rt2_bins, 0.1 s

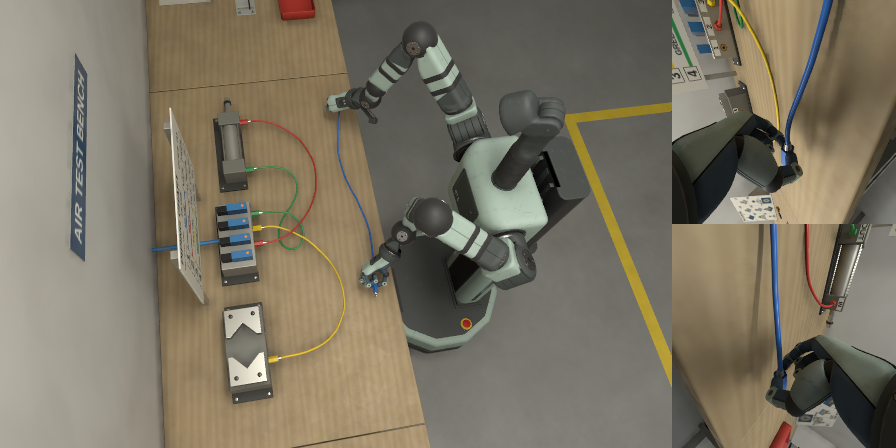R 395 -509 40, -6 -69 -72, 98 10 -17, 5, tips 15 26 91, 16 49 91, 5 37 54, -8 34 49. L 391 151 35, -5 69 -72, -98 11 17, 5, tips 15 -26 91, 15 -49 91, 5 -38 54, -8 -35 48. Base. Camera 666 551 1522, -12 -38 -92, -98 17 6

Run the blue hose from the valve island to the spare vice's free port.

0 132 143 135 128 128 141 255 128 128 128 128 128 128 128 128 128 128 128 128 131 130 135 128 127 118 255 128 128 128 128 128 128 128 128 128 128 128 128 128 128 128
